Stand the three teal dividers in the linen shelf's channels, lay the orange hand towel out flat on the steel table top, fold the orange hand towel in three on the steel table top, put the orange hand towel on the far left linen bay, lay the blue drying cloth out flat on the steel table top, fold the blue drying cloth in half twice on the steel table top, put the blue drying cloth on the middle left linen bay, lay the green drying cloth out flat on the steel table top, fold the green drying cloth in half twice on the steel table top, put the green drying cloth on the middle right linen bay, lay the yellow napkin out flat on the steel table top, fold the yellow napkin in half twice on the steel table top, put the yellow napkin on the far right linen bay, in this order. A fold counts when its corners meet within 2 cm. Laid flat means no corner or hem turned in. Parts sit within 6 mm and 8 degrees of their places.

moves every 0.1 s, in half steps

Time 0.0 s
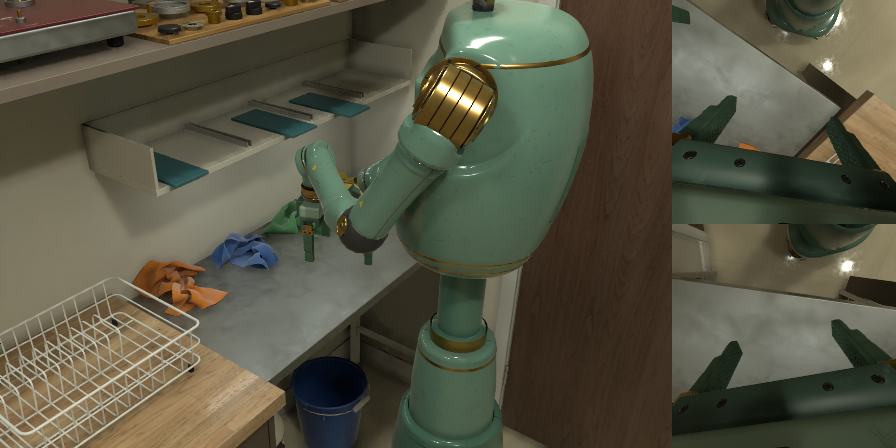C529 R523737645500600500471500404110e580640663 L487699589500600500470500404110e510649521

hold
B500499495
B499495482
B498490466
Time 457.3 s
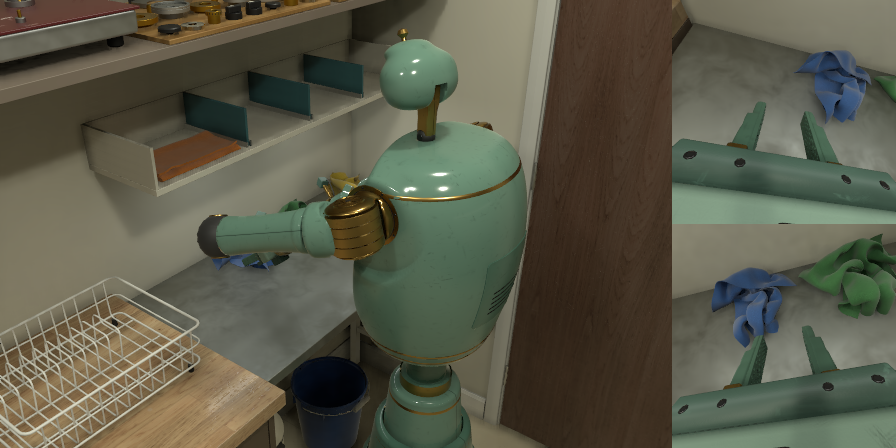C529 R475733679438562548561500579044e566681689 L442734636438561548562500579044e438670554

L505498505 B498471498
B498479498
B499490500
hold
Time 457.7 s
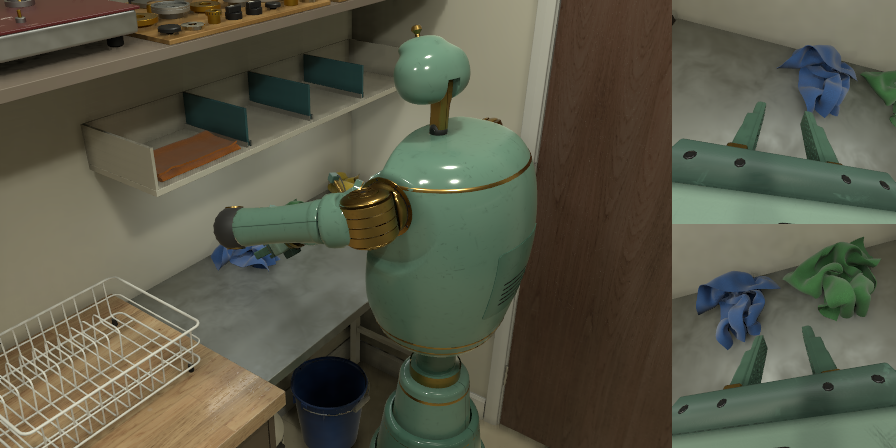C529 R481733685438562548562500579044e573681696 L448734643438561549562500579044e444670561

hold
hold
hold
hold
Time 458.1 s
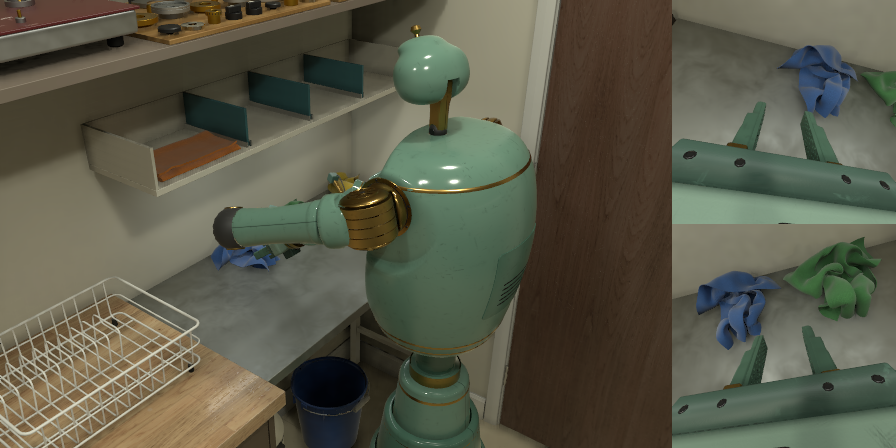C529 R480733685438562548562500579044e573681696 L448734643438561549562500579044e444670561

hold
hold
R500498500 L500498500
Re501506504 Le496504499
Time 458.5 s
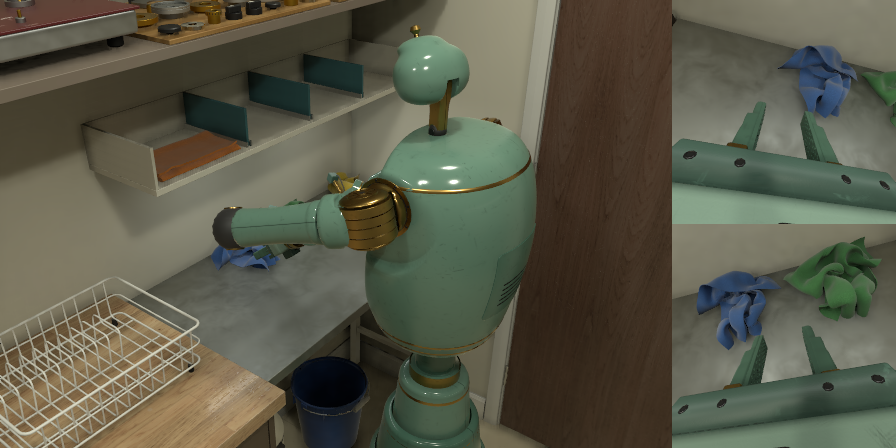C529 R480733685438562548562500579044e573681696 L447734642438561549562500579044e444670561

Re501512506 Le494510500
R500498500e500516508 L502498500e491514498
R500494500e501518510 L502496500e489516499
Re499522511 Le487518499
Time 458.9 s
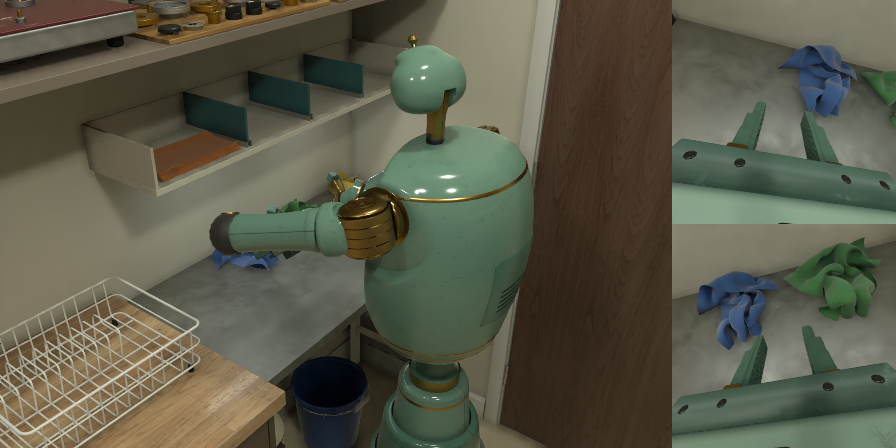C529 R480733685438562548562500579044e573684698 L448733642438561549562500579044e442673561

Re499524511 Le488518501
Re497524511 Le488520501
Re497526511 Le488522501
Re495526512 Le488522501
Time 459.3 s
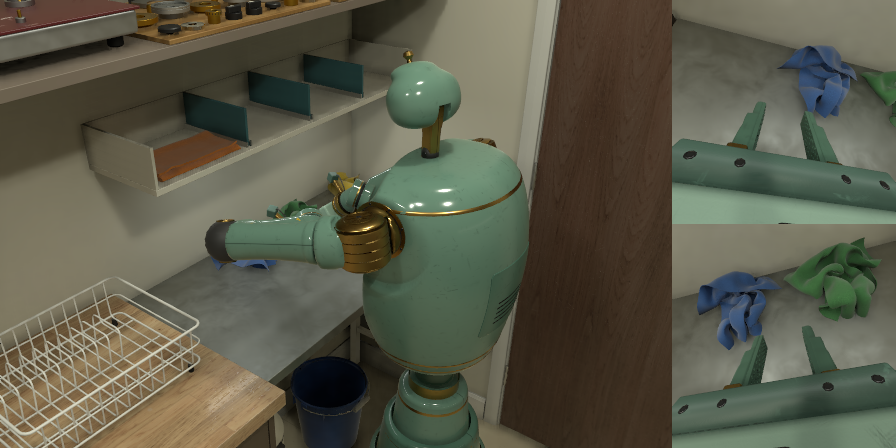C529 R480733685438562548562500579044e572689700 L448733642438561549562500579044e439678561

Re495526512 Le486522503
R500500500e493528512 Le486522503
Re493528512 Le486522503
Re494522510 L500500500e489518505
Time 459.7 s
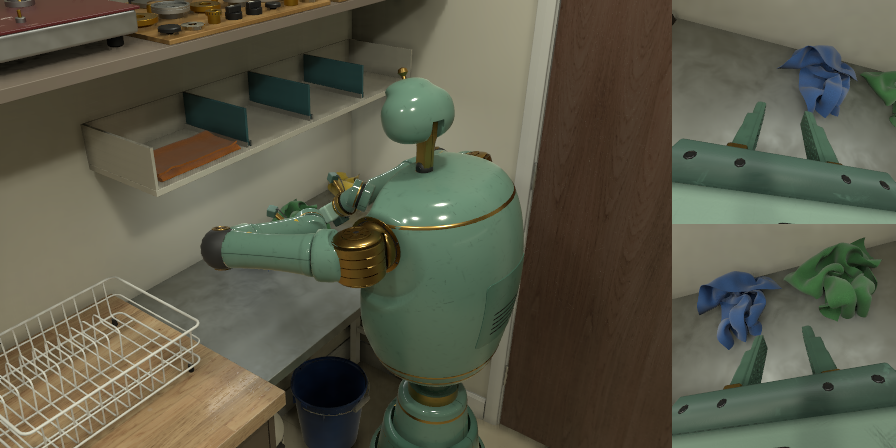C529 R480733685438562548562500579044e571695702 L448733642438561549562500579044e436682561

Re494518508 Le493516504
R500500500e495514505 L500500500e495512503
Re497512503 Le497508503
hold
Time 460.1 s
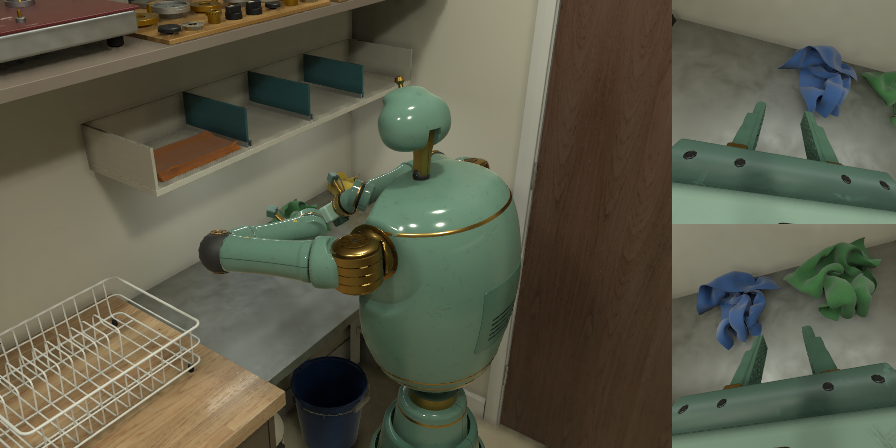C529 R480733685438562549562500579044e570698704 L447734642438561549562500579044e435685562

hold
hold
hold
hold
hold
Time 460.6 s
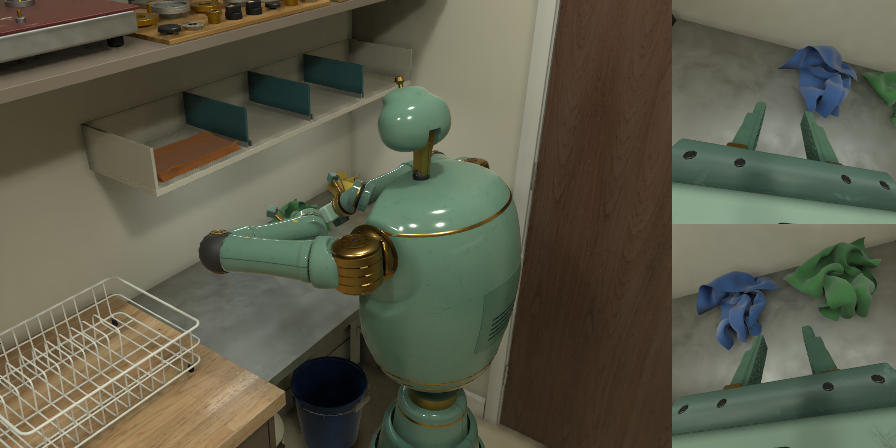C529 R480733685438562549562500579044e570699704 L447734642438561549562500579044e435685562

R500500498497504503500 L500500500503496497500
R498500500493508506500 L496498499507492494504
R495498503488512509500 L492498500510488491500
R493498506484516510500 L490498501514484488500
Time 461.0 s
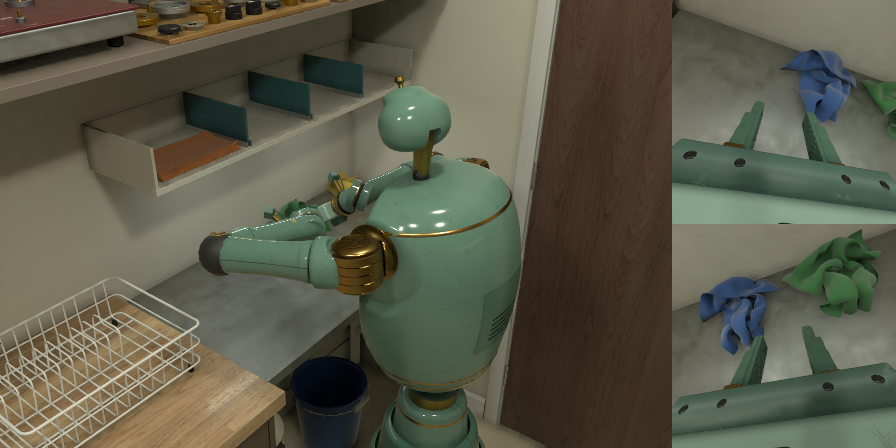C529 R479733685438562549567509574044e570699703 L446733642438562548556492583048e435686562

R492498508483518513500 L488498501517482485500
R490498511481520513500 L485500500519480485500
R490498511481520515500 L484500502518480483500
R488500509481520515504 L486498503518480483500
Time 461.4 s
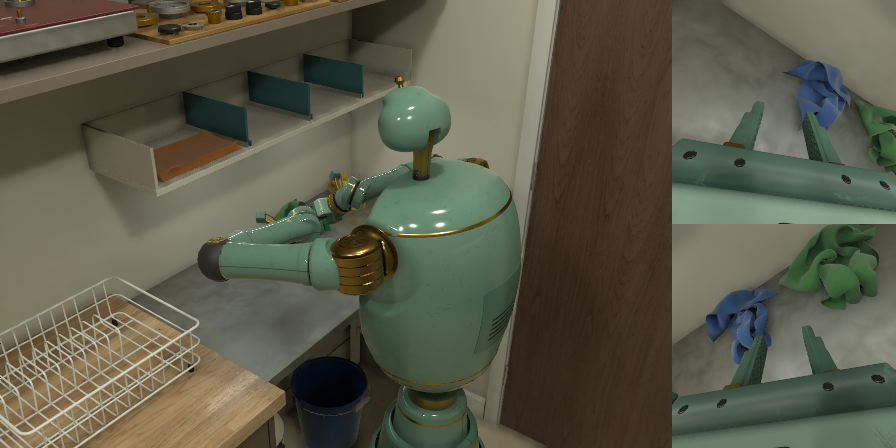C529 R477733688439563549575526561044e569701703 L443733643438563547541474588048e434688559

R486500510479522516500 L487500505521478484500
R486500510479522516497 L485500506521478484500
R486500512481520515500 L484500508518480483500
R486498512481520513500 L486498510518480483505
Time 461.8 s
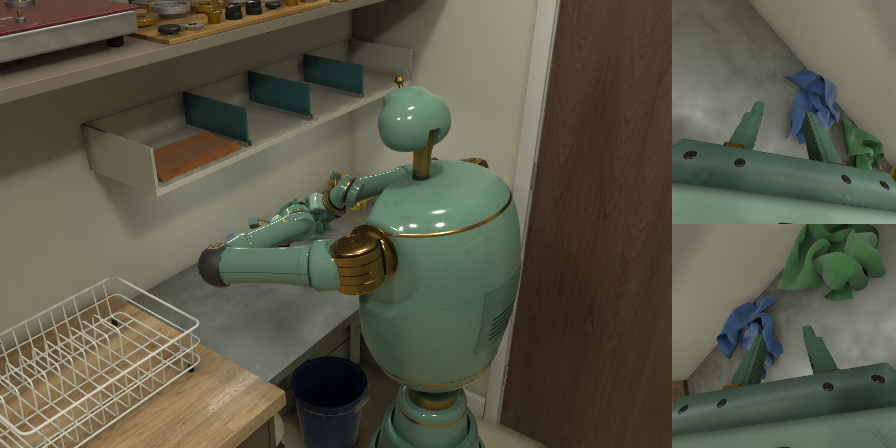C529 R474733690440564549580542543045e568703702 L440734645439564547522457588049e435691558

R485498512479520514500 L484498510519478485500
R484498510479520516500 L484498510519480485500
R484500510481520515500 L484500510518480483500
R483502513481522515500 L485502512518478483500
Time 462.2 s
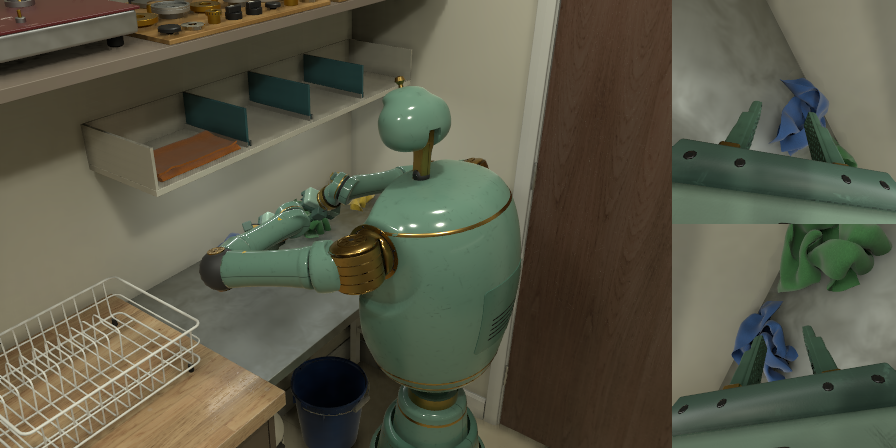C529 R470733692441565548580555525045e566705701 L436733647439564546505445584053e435694558

R479504514481522515500 L486504516519478485500
R475504515481520515500 L486504518519480485500
R472506513479520516500 L485504520521480484500
R472508511479520516500 L482506519520480482500
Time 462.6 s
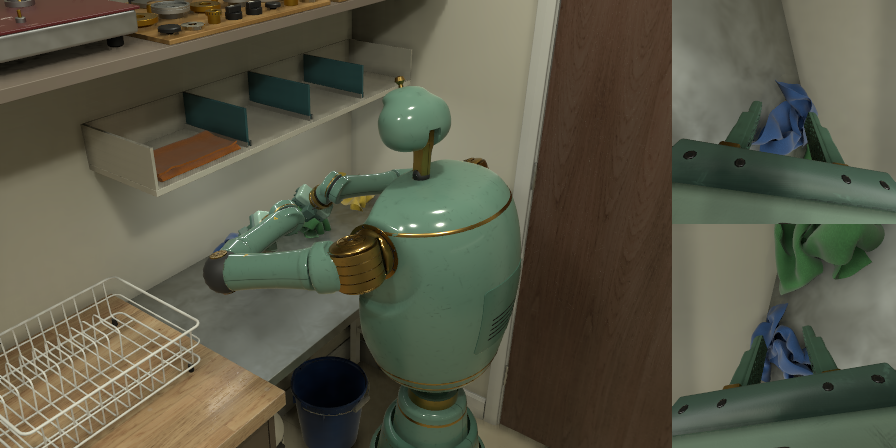C529 R464735696441566547574567500045e563708699 L432735651440565546482433572053e436697560

R474510513481520513500 L480510520518480483500
R472510511481522515500 L481510521519480485500
R470512514481522515500 L481512523519480485500
R470516512479520516500 L481512523519480485505
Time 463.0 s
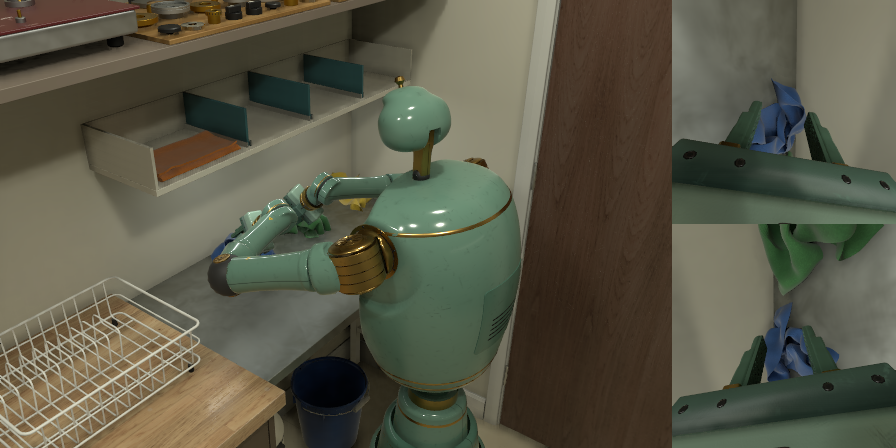C529 R458738699442567546565573478045e558711696 L428737656440566545463427558054e438700562

R468516512479520516500 L479514524518478483500
R469516514481520513500 L481514523519480485496
R469518514484516510500e475504490 L479516522515484488500
R469522514489510507500 L477520524510490491500e506502517
